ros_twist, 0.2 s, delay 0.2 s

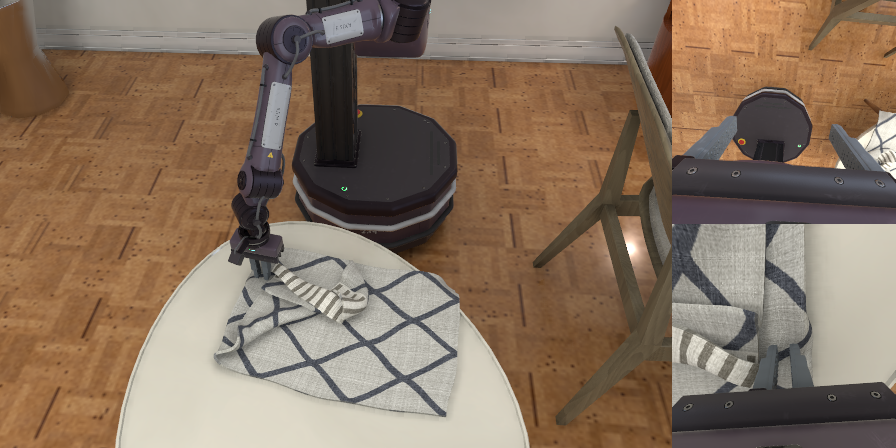R -227 -611 370, 1 0 -100, -99 17 -1, 13. L 372 -49 875, 0 0 -100, 0 -100 0, 110. Camera 87 -1522 1489, -10 69 -71, 99 11 -3

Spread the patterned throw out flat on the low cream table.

right_twist: {linear: {x: 0.001, y: 0.000, z: 0.000}, angular: {x: 0.00, y: 0.00, z: 0.00}}
right_gripper: {position: 0.013}
left_twist: {linear: {x: 0.000, y: 0.000, z: 0.000}, angular: {x: 0.00, y: 0.00, z: 0.00}}
left_gripper: {position: 0.110}
